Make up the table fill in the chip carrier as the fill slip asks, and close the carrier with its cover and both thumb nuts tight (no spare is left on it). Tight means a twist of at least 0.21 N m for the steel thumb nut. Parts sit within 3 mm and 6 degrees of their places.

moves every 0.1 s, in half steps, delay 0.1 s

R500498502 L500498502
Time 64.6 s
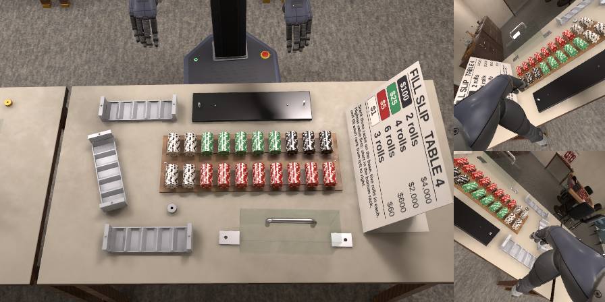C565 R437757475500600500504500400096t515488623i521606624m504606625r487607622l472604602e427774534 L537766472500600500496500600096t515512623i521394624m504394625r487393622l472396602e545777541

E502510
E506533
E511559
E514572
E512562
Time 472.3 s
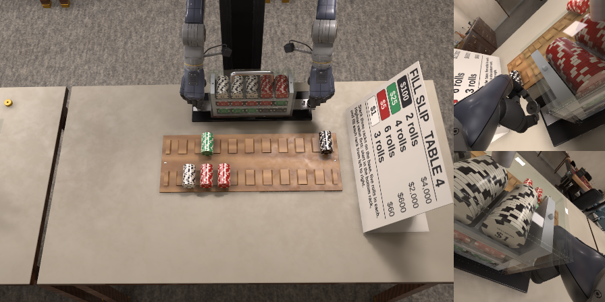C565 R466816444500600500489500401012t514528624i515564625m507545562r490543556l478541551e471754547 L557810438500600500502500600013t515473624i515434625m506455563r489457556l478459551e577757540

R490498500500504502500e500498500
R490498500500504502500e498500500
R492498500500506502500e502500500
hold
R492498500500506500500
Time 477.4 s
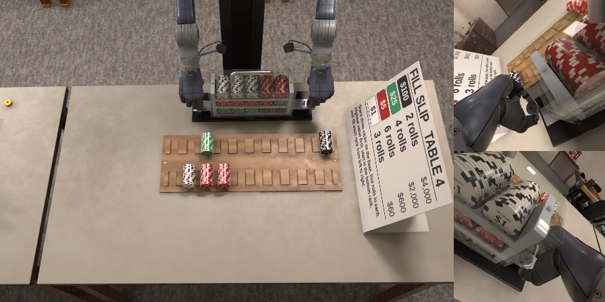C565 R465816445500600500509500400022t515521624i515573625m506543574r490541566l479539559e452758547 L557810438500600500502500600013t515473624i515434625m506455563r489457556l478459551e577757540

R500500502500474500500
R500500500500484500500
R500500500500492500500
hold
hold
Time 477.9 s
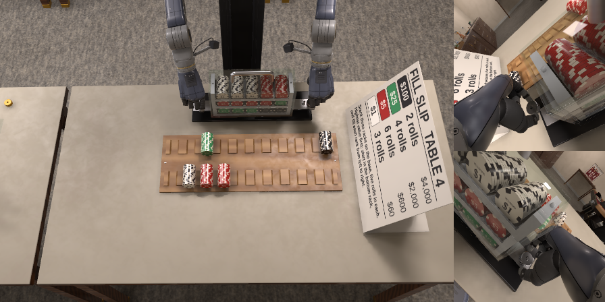C565 R465816445500600500526500404022t515521624i515573625m506543574r490541566l479539559e445759546 L557810438500600500502500600013t515473624i515434625m506455563r489457556l478459551e577757540

Rt500503500i500499500
Rt500505500i500497500
Rt500505500
Rt500505500i500497500
Rt500504500i500496500
Rt500499500
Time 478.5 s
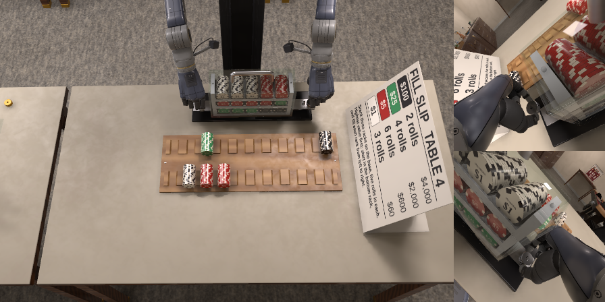C565 R465816445500600500526500404016t515526625i515570625m506543574r490541566l479539559e445759546 L557810438500600500502500600013t515473624i515434625m506455563r489457556l478459551e577757540

Rt500499500i500496500
Rt500504499i500498500
Rt502519495i502485496m500501498r500500498l500500499
Rt503531489i504473490m500500497r500500497l500500497
Rt504536485i505467485m500500497
Rm500500497r500500497
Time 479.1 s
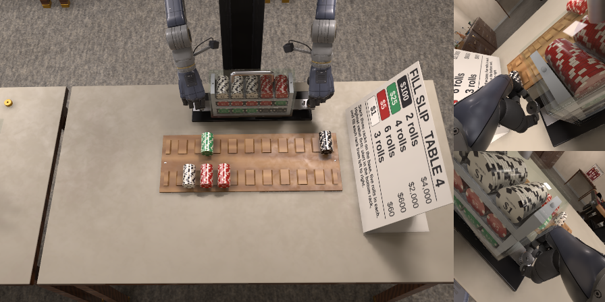C565 R465817445500600500526500404012t515528624i516566625m506543572r490540564l479539557e445759546 L557810438500600500502500600013t515473624i515434625m506455563r489457556l478459551e577757540

Rt504535485i505467485m500500497r500500497l501501498
Rm500500497l501501498
Rm500500497r500500497l501501498
Rt505535485m500500497l500500498
hold
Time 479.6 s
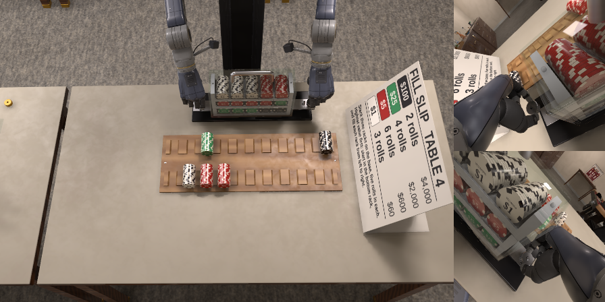C565 R465817445500600500526500404011t514529624i516566625m506544567r490540560l479540554e445759546 L557810438500600500502500600013t515473624i515434625m506455563r489457556l478459551e577757540

Rm500500497r500501497l500500498
hold
hold
R498498500500504500500m500501498r500501498l500501499
R498498500500508500500
R500500500500508500500
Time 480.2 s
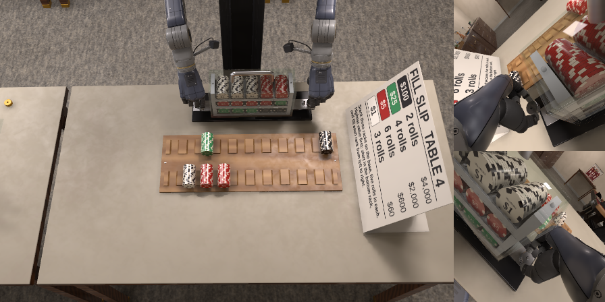C565 R465816445500600500525500403011t514529624i516566625m506544563r490542557l479541552e447759546 L557810438500600500502500600013t515473624i515434625m506455563r489457556l478459551e577757540

R500500500500508500500
R498500500500510500500
R498498500500510500500
R498498500500510500500
R498500498500510500500t508535485r499501499
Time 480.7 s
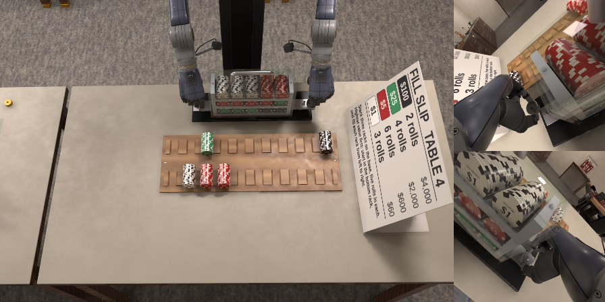C565 R465816445500600500516500401012t513529624i516566625m506545563r490542556l478541551e451758547 L557810438500600500502500600013t515473624i515434625m506455563r489457556l478459551e577757540

R498500500500510500500
R498498500500510500500
R498500500500510500500
R498500498500510500500t511536484
hold
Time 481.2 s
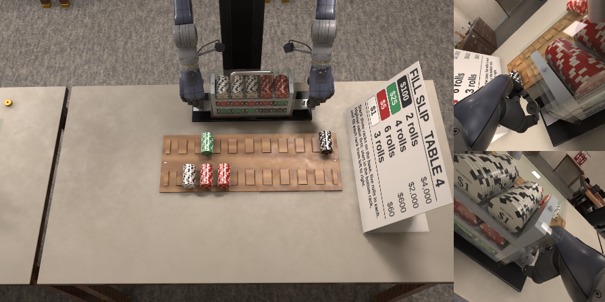C565 R465817445500600500508500400011t511529624i517566625m506545563r489543556l478541551e455757548 L557810438500600500502500600013t515473624i515434625m506455563r489457556l478459551e577757540

hold
hold
R496500498500506500500
R494498498500510502500
R496498500500510502500
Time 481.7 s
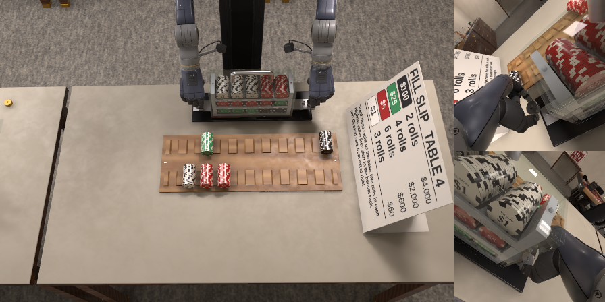C565 R466817445500600500504500400011t517529624i517565625m506545563r489543556l478541551e457757548 L557810438500600500502500600013t515473624i515434625m506455563r489457556l478459551e577757540

R494498500500510500500
R494500500500510500500
R494500500500510500500
R492498500500512500500
R492500500500512502500
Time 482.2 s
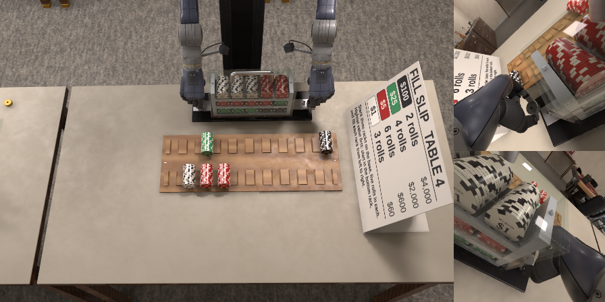C565 R466817445500600500496500400011t516529624i517565625m506545563r489543556l478541551e462756548 L557810438500600500502500600013t515473624i515434625m506455563r489457556l478459551e577757540

R492500498500510502500
R492498500500510500500
R492498500500512500500
R492500500500512500500
hold
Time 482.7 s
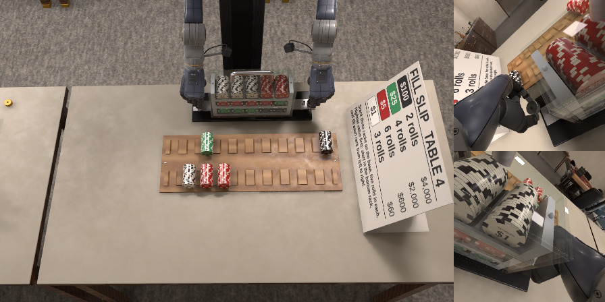C565 R466817445500600500487500401010t514529624i517565625m506545563r489543556l478541551e467754548 L557810438500600500502500600013t515473624i515434625m506455563r489457556l478459551e577757540

R490500500500506502500
Rt510535485i504469486
R490500500500506500500
hold
R490500500500506502500
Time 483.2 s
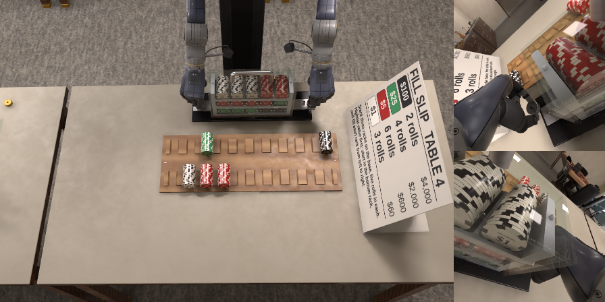C565 R466817445501600500483500401011t513529624i516565625m506545563r489543556l478541551e469754548 L557810438500600500502500600013t515473624i515434625m506455563r489457556l478459551e577757540

R496500500500500500500
Rt511536484
hold
hold
hold
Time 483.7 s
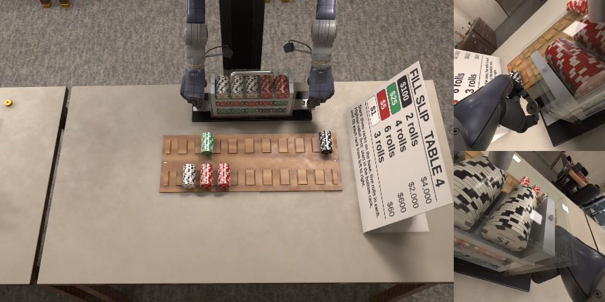C565 R466817445501600500484500401011t514529624i515565625m506545563r489543556l478541551e468754548 L557810438500600500502500600013t515473624i515434625m506455563r489457556l478459551e577757540

hold
hold
Rt495522489i506470485m500501500
Rt493506498i505474487
Ri505474487
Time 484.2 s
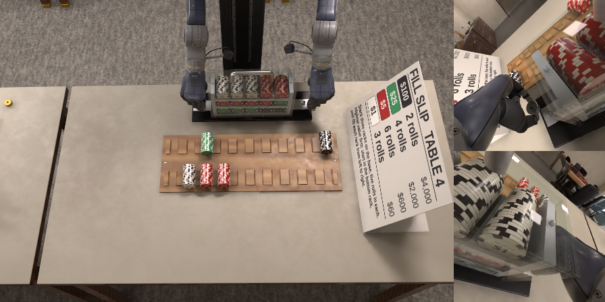C565 R466817443501600499483499401000t526557613i516556623m506545562r489543556l478541551e469754547 L557810438500600500502500600013t515473624i515434625m506455563r489457556l478459551e577757540

Rt494506498
Rt494507497i505472486
Rt494508496
R494502514i506471485
Rt494509495
Ri506471484
